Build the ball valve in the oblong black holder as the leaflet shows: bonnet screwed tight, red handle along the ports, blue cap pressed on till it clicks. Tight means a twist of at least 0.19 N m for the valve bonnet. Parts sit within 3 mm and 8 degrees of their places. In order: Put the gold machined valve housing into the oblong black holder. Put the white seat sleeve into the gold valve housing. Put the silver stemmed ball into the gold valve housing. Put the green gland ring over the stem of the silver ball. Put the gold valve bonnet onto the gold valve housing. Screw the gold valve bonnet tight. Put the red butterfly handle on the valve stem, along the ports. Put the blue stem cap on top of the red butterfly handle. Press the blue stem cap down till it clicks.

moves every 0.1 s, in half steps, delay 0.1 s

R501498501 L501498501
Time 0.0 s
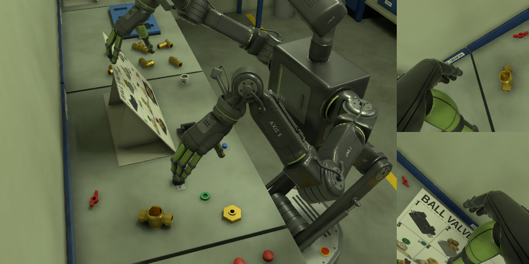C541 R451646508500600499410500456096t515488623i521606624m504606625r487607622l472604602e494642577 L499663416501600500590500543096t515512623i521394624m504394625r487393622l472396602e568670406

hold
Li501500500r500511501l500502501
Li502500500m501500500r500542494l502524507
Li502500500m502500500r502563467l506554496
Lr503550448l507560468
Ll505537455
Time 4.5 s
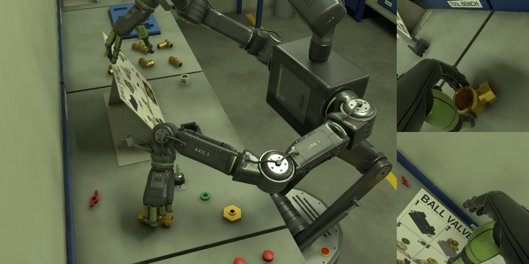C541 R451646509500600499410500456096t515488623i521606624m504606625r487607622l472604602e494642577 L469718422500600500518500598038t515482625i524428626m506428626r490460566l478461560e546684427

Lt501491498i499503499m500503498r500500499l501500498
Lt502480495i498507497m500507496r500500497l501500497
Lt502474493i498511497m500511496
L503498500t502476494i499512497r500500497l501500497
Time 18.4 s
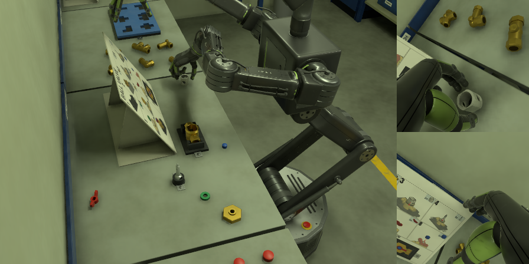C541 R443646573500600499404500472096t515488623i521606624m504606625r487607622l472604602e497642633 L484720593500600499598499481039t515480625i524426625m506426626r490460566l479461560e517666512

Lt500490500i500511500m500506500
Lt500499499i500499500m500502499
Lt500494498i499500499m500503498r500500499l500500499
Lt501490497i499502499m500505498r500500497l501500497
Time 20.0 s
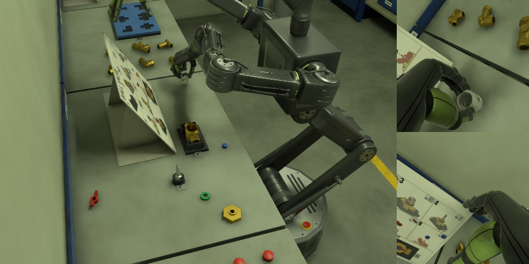C541 R443646573500600499404500472096t515488623i521606624m504606625r487607622l472604602e497642633 L485713583500600500599500486025t515473625i523433625m506433626r490459557l478459552e518662500

L515470378500482500500r500499499e527478400
L516470373500482500500
L516472376499482499500
L516474376499480499500
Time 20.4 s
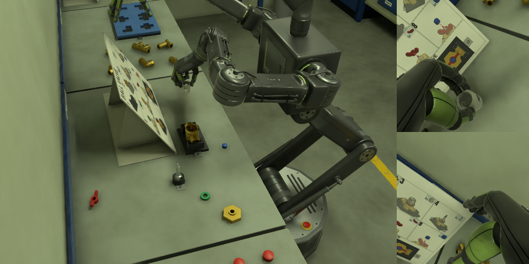C541 R443646572500600499404500472096t515488623i521606624m504606625r487607622l472604602e497642633 L488707557500600500600500500025t515473625i523433625m506433626r490458556l478459551e525659478

L515474375499480499500e559492404
L513474374499482499500e567494407
L513474374499482499500e572500414
L515478378500482500500e575504425
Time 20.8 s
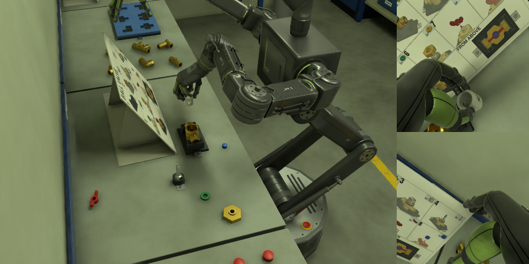C541 R443646573500600499404500472096t515488623i521606624m504606625r487607622l472604602e497642633 L490702529500600500599500514025t515473625i523433625m506433626r490458556l478459551e540658457

L514484385500482500500t500489497
L512502413499486499500
L508518442499492499500
L503516473
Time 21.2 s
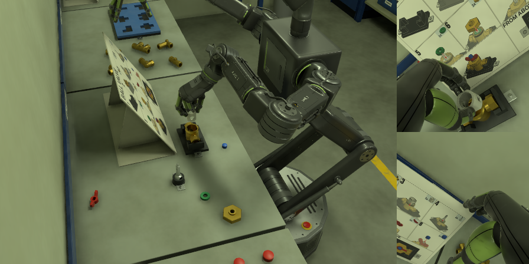C541 R443646572500600499404500472096t515488623i521606624m504606625r487607622l472604602e497642633 L493700507500600500597500526025t515473624i523433625m506433626r490458556l478459551e553662445

L501504493499498501500
hold
hold
hold
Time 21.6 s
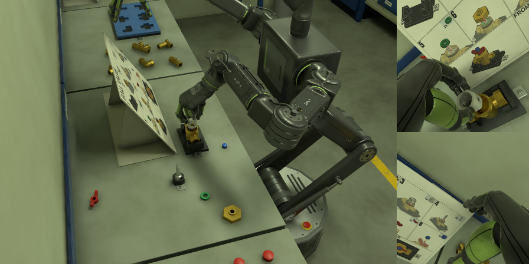C541 R443646572500600499404500472096t515488623i521606624m504606625r487607622l472604602e497642633 L493702505500600500596500527025t515473624i523433625m506433626r490458556l478459551e554662445

hold
L503516506
L503534511
L502538507
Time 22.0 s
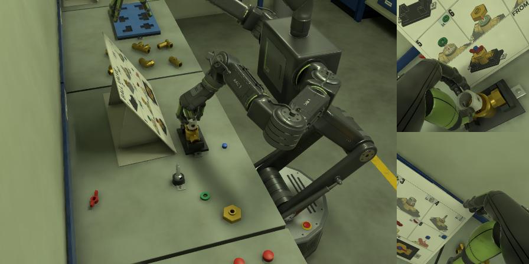C541 R443646572500600499404500472096t515488623i521606624m504606625r487607622l472604602e497642633 L493706506500600500596500527025t515473624i523433625m506433626r490458556l478459551e553664445

L500530503
L501518501
hold
hold
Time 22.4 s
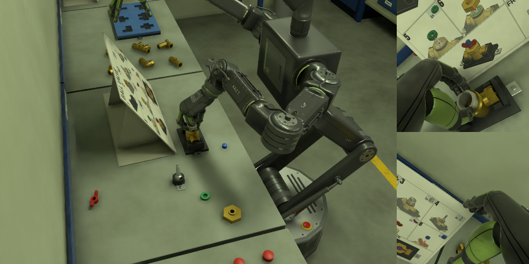C541 R443646572500600499404500472096t515488623i521606624m504606625r487607622l472604602e497642633 L493711506500600500596500527025t515473624i523433625m506433626r490458556l478459551e552667445

hold
Lt500494499i500503499m500503499
Lt501500500i500501500m500501500
L501496501t500502500i500498500m500498500
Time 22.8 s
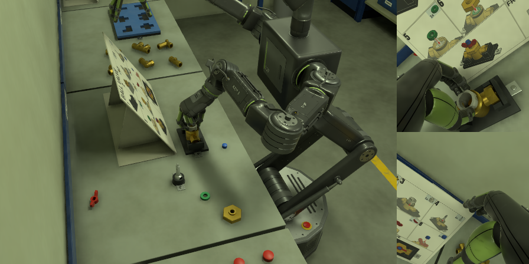C541 R443646572500600499404500472096t515488623i521606624m504606625r487607622l472604602e497642633 L493711506500600500596500527026t515474625i523433625m506433626r490458556l478459551e552667445

Lt500504500i500495500m500496500
Lt500509500i500490500m500490500r500501502l500501501
Lt500508500i500493500r500503503l500502505
Lt500505500m500495500r500501506
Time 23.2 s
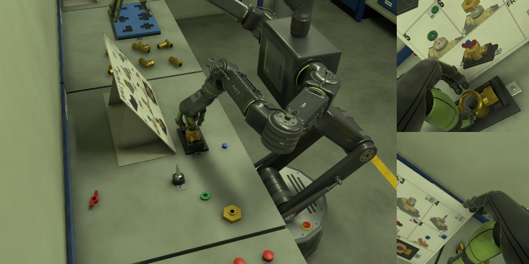C541 R443646572500600499404500472096t515488623i521606624m504606625r487607622l472604602e497642633 L493710506500600500596500527043t515482625i523424626m506424626r490459558l478460552e552667445

Lt500501500r500501504
Lm501501499r500500503l501500502
Lr500500502l501500502
L503492500r500500502
L503478500r500500502l500500502
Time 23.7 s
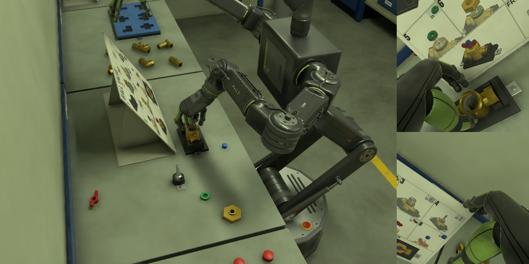C541 R443646572500600499404500472096t515488623i521606624m504606625r487607622l472604602e497642633 L493710506500600500596500527044t515483625i523424626m507424625r490460563l479461557e552666445

L497464486500498500500t500494500i500505500m500505500r500500503l500500502e511480497
L490458461500494500500
L485462443500492500500t500494500i500505500m500505500
L485474440500492500500t500495500i500505500m500505500
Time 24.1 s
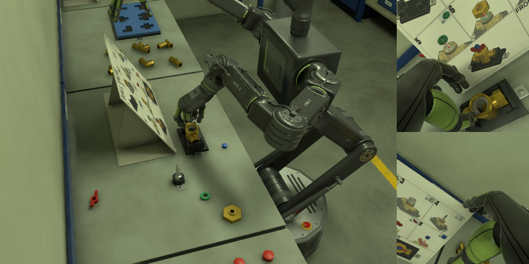C541 R443646572500600499404500472096t515488623i521606624m504606625r487607622l472604602e497642633 L491703501500600500595500530035t515478625i523428626m507429625r490460566l478461559e556663443

L490486455500494500500t500496499i500502500m500501500
L496494480t500498500i500503500m500502500
L501496499t500496499m500502500r500500499
Lt500501500i500501500m499500500r500500499
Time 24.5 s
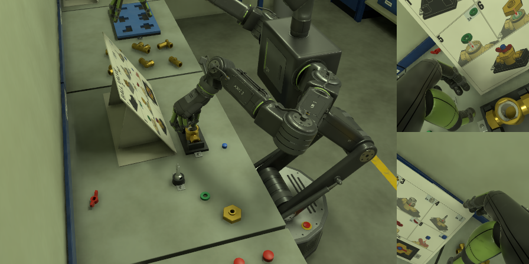C541 R443646572500600499404500472096t515488623i521606624m504606625r487607622l472604602e497642633 L489701493500600500594500533027t515474624i523432626m507432625r490460566l478461559e559664441

Lt500501500m500501500r500500501
Lt500501500r500500501
hold
hold
hold
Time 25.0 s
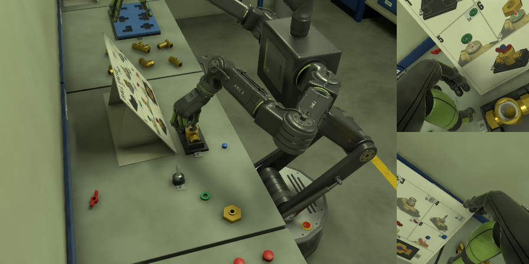C541 R443646572500600499404500472096t515488623i521606624m504606625r487607622l472604602e497642633 L489700493500600500594500533026t515473624i523432626m507433625r490460566l478461559e559664441

B502503500
B507514500
B514528500
L500504489 B519539500
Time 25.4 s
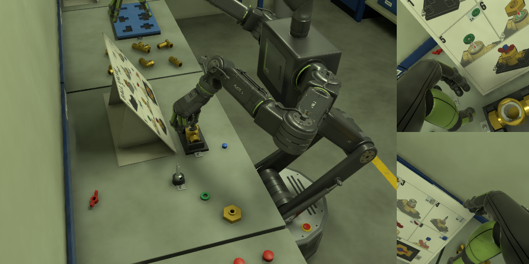C541 R442646568500600498404499472096t515488623i521606624m504606625r487607622l472604602e495642626 L488700488500600499594500533026t515473624i523432626m507433625r490460566l478461559e558664434

B523546500
B524549500
B522544500
B518535500
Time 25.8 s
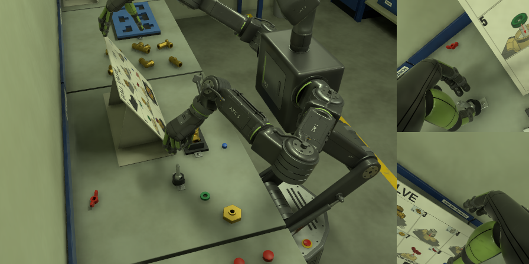C541 R437646542500600500404500472096t515488623i521606624m504606625r487607622l472604602e491642604 L484701463500600500594500533026t515473624i523432626m507433625r490460566l478461559e554664412

B511522500
B504509500
hold
hold
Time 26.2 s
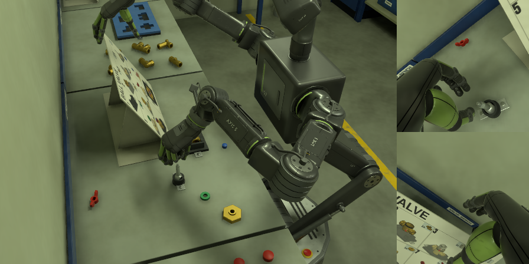C541 R436646537500600499404500472096t515488623i521606624m504606625r487607622l472604602e490642598 L483700458500600500594500533026t515473624i523432626m507433625r490460566l478461559e552663406

hold
hold
hold
hold
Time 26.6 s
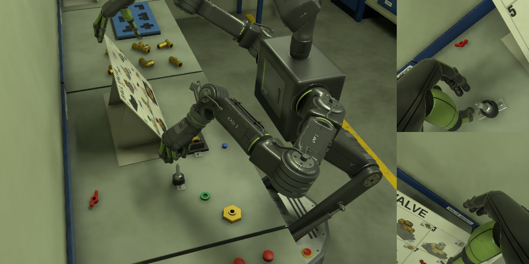C541 R436646537500600500404500471096t515488623i521606624m504606625r487607622l472604602e490642597 L483701458500600500594500533026t515473624i523432626m507433625r490460566l478461559e553664406

hold
L502500504
R501498501 L503516506
L505536510
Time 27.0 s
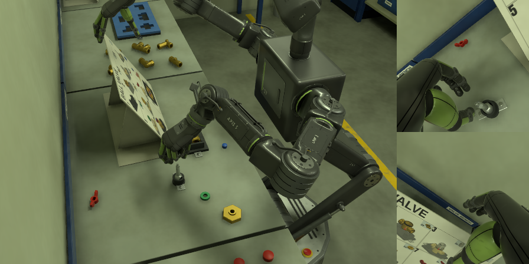C541 R436646537500600499404500472096t515488623i521606624m504606625r487607622l472604602e490642598 L483702458500600500594500533026t515473624i523432626m507433625r490460566l478461559e552664406

L505544507
L502542504
L501536501
L501526501
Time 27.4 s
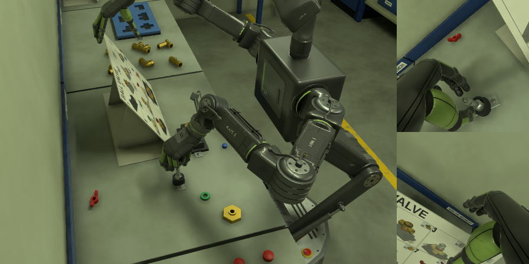C541 R436646537500600499404500472096t515488623i521606624m504606625r487607622l472604602e490642597 L483712459500600500594500533026t515473624i523432626m507433625r490460566l478461559e552669405

L501512501
hold
hold
Lt500496500i500505500m500505500
hold
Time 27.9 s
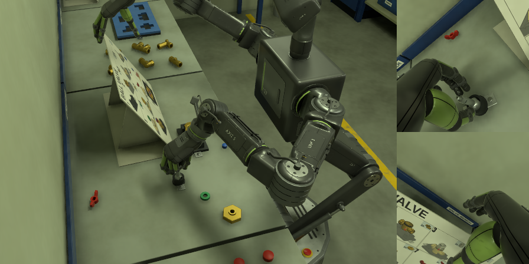C541 R436646537500600499404500472096t515488623i521606624m504606625r487607622l472604602e490642597 L483714459500600500594500533025t515473624i523432626m507433625r490460566l478461559e551670405

Lt500496500i500506500m500505500
Lt500497500i500506500m500505500
Lt500497500i500506500m500505500
Lt500497500i500506500m500505500
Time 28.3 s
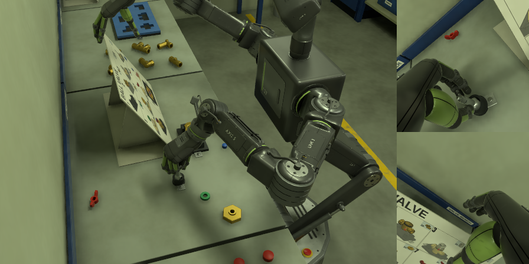C541 R436646537500600499404500472096t515488623i521606624m504606625r487607622l472604602e490642597 L483714459500600500594500533013t515469624i523440626m507440625r490460566l478461559e551670405

Lt500496500i500506500m500505500
L501500501t500496500i500506499m500505500
Lt500499500i500502499m500501499
Lt500495498i499502499m499502498r500500499
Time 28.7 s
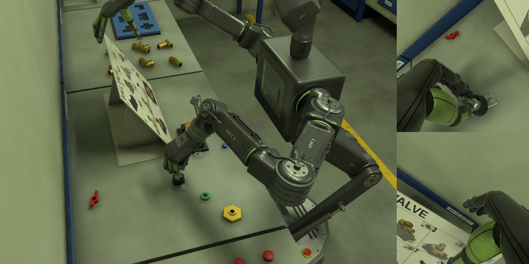C541 R436646537500600499404500472096t515488623i521606624m504606625r487607622l472604602e490642597 L483714459500600500594500533005t515466625i524447626m507445626r490460566l478461559e551670405

Lt501490496i499503498m499504497r500500497l501500497
Lt501488496i499505498m499506497
Lt500492498i499504499m500504498r500500497
L503494500m500505498r500500497l501500498
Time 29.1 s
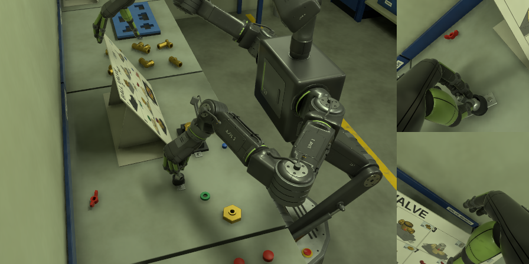C541 R436646537500600499404500472096t515488623i521606624m504606625r487607622l472604602e490642597 L483714459500600500594500533003t516464623i524448625m506444625r490460564l479461557e551670405

L503476500r500500497l500500498
L503458506500502500500t500492498m500506498r500500497l500500498
L508448529500512500500r500500497l500500498e490472510
L515446557499522499500t500491497i499504498l500499498e479468516
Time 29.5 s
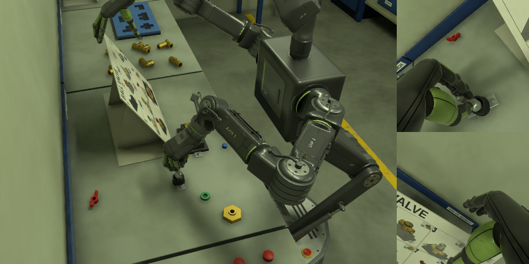C541 R436646537500600499404500472096t515488623i521606624m504606625r487607622l472604602e490642597 L483708460500600500595500532003t515464624i523448625m506445625r490460560l479461554e551666406

R503498503 L522452585499534499500t500489496i499505498m500507497r500499497l500499498e468468525
L525464605500540500500t501488496m499508497e460474531
L526468611501544501500t501487496i499505498m499508496l500499499e457478534
L527470609500544500500r499499499l500499499e455476540
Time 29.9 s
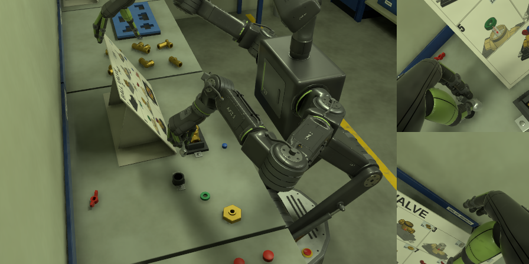C541 R436646537500600499404500472096t515488623i521606624m504606625r487607622l472604602e490642597 L488699480500600499600500505002t515464624i523448625m506445626r490459557l479460552e543660413

L527474604500542500500
L527484598500540500500
L520500576503530500500t500488496m500508496r500498499
L513516550503520500500
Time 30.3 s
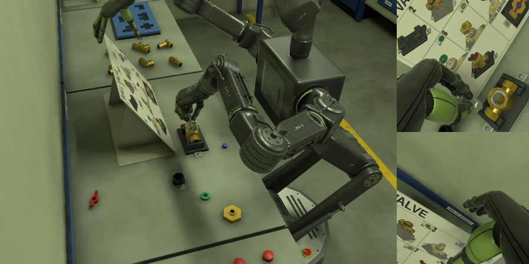C541 R436646537500600499404500472096t515488623i521606624m504606625r487607622l472604602e490642597 L493695502500600499597500474002t516463624i523448625m506445625r490459556l478459551e533657422

L508514524500510500500
hold
hold
hold
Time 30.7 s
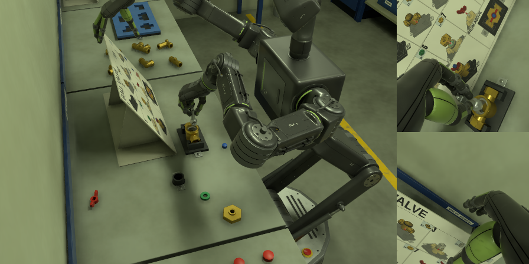C541 R436646537500600499404500471096t515488623i521606624m504606625r487607622l472604602e490642597 L494698507500600499595500468002t515464624i523448625m506445625r490457556l478459551e531658424

hold
hold
L501498499
hold
L501498499
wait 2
L497518497501496501500
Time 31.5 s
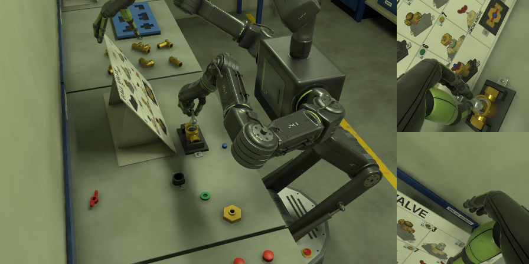C541 R436646537500600499404500472096t515488623i521606624m504606625r487607622l472604602e490642597 L494698506500600499595500468002t515464624i523448625m506445625r490457556l478459551e531658424

L493538496501494501500
L494544497500496500500
L500540500500498500500t499488496i499504499m499509496
L503536500
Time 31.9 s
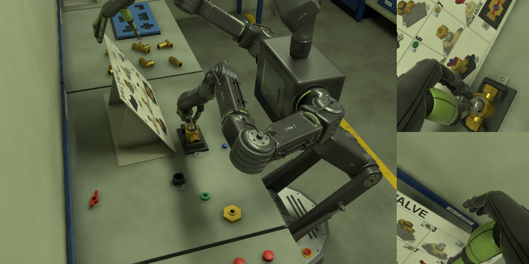C541 R436646537500600499404500472096t515488623i521606624m504606625r487607622l472604602e490642597 L492707506500600499596500472002t515463624i523448625m506445625r490457556l478459551e530664423

L503530500
L503518500
hold
hold
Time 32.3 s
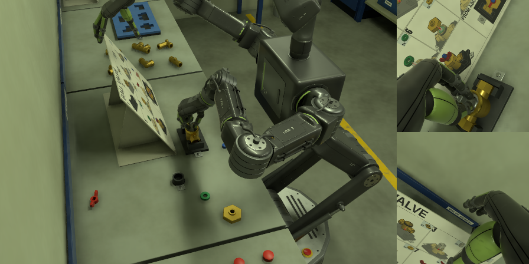C541 R436646537500600499404500472096t515488623i521606624m504606625r487607622l472604602e490642597 L493711506500600499596500472001t515463624i523449625m505445626r490457556l478459551e530666423

L500500500t499491497i499502499m500507496
Lt500497499i500501500m500502499
Lt500501500i500499500m500499500
Lt500503500i500497500m500497500
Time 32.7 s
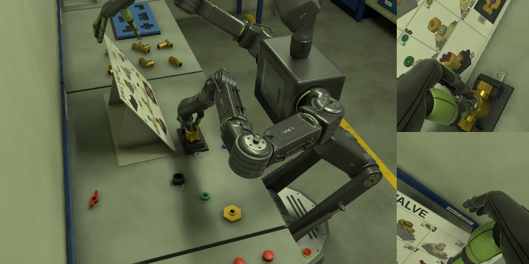C541 R436646537500600499404500472096t515488623i521606624m504606625r487607622l472604602e490642597 L492711506500600499596500472003t515465624i524448625m505444625r490457556l478459551e530666423

Lt500505500i501493500m500495500
Lt500511500i500484500m500487500r500502504l500500503
Lt500511500m501486501r500501504l500501503
Lt500511500m501486501r500502507l501502506
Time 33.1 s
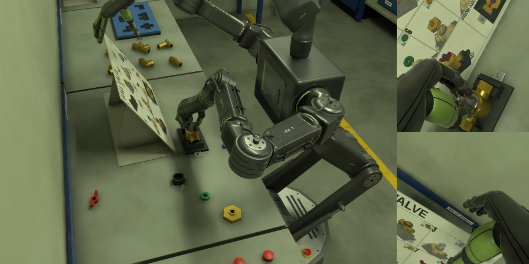C541 R436646537500600499404500472096t515488623i521606624m504606625r487607622l472604602e490642597 L492711506500600499596500472020t515471623i523437625m506434625r490458559l478459553e530666423

Lt500510501i500493501r500500504
Lt500505501i500499500m500501500r500500503l500500503
Lt500497501i500502500m500504500r500500502l500500502
Lt500494500m500505500r500500502
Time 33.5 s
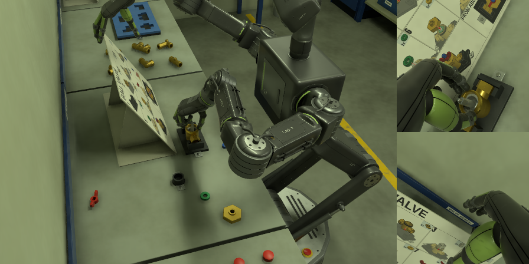C541 R436646537500600499404500471096t515488623i521606624m504606625r487607622l472604602e490642597 L492711506500600499596500472033t515479624i523432625m506430625r490459564l478460558e530666423

hold
Lm500501500r500501502
Lt501492498i500503499m500503498r500501500l501500499
Lt501487497i499505499m500506498r500500497l501500497
L503496500t501487497i499505499r500500497e503492497
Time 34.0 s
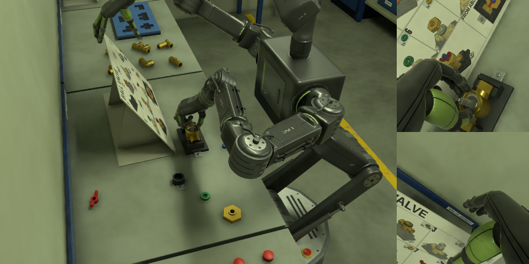C541 R436646537500600499404500472096t515488623i521606624m504606625r487607622l472604602e490642597 L492711506500600499596500472026t515474624i523435625m506431625r490460564l479461558e530666423

L503484500t501493499i500502500m500504499r500500497
L500468500t501496500m500502500r500500497l500500498
L501452501t500508502i501495501m500497501r500500502l500500502
L503446500r500499504
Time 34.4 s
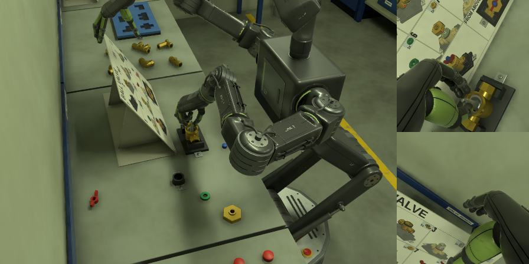C541 R436646537500600499404500472096t515488623i521606624m504606625r487607622l472604602e490642597 L492705506500600499596500472016t516468623i523436625m506436624r490460562l479461556e530662424

L503464500l500500502
Lr500500502l500500502
hold
hold
Lt500501501i500498501
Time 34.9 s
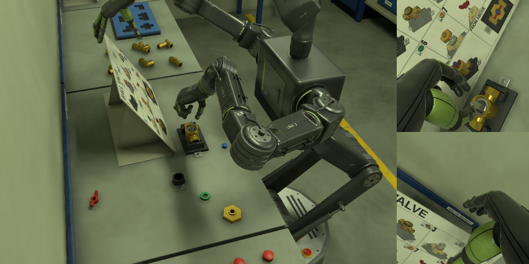C541 R436646537500600499404500472096t515488623i521606624m504606625r487607622l472604602e490642598 L492701506500600499596500472025t515473624i524433625m506434625r490460566l479461559e531660424

Lt500509502i499489502m499507496
Lt499523502i496479502m499518478
Lt500529500i495469499m499520463
Lt500528497i494476497m499512461
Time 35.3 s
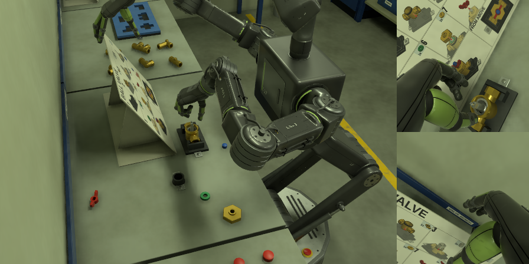C541 R436646537500600499404500472096t515488623i521606624m504606625r487607622l472604602e490642598 L492701506500600499596500472048t515494627i521411628m505452602r490460566l479461559e531660424

Lt500518496i496485496m501506477
Li498493498m501502491
Lt500504499i498496499m501501494
hold
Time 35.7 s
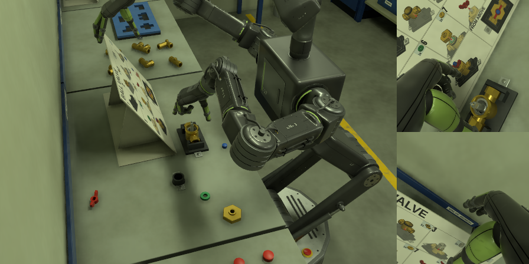C541 R436646537500600499404500472096t515488623i521606624m504606625r487607622l472604602e490642598 L492701506500600499596500472071t515512623i517394624m506457578r490460566l479461559e531660424

hold
L507502474t500484501i499511501
L512508446500502500500i499512501
L517514417t500487498i500512499
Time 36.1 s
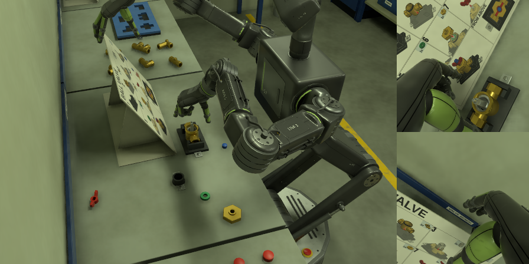C541 R436646537500600499404500472096t515488623i521606624m504606625r487607622l472604602e490642598 L493702500500600499596500471054t515500624i515405625m506457574r490460566l479461559e535662419

L520516396500502500500t500491493i500512489e589530424
L521518383500504500500t501489485i501514482e610534422
L522518379t501490485i501511485e622536430
L523520377500502500500t500496491i501503493e627534445
